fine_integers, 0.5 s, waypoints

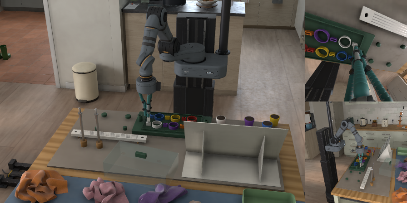R 489 -188 103, 0 1 -100, 87 -50 0, 6. Base. Camera 2207 186 1141, -86 -17 -48, -19 98 -2
48941,-18762,10258,-27114,-15747,-52,585,0,0,0

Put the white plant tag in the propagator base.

48939,-18752,9811,-27120,-15745,-65,639,1,-3,0
